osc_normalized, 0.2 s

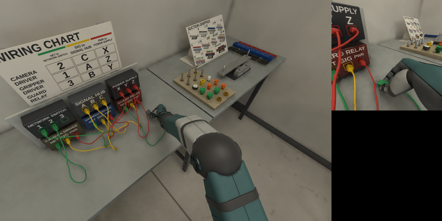R 267 732 22, -33 58 -75, 87 50 0, 1, tips 15 37 124, 16 61 126, 7 45 63. Base. Head 53 49. Camera -13 235 698, 40 52 -75, 79 -61 0

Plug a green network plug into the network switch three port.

[0.013, -0.022, 0.010, 0.000, 0.000, 0.000, 0.99, 0.000, 0.000, 0.000, 0.000, 0.000, 0.000, 0.000, 0.000, 0.000, 0.000, 0.000, 0.000, 0.000, 0.000]
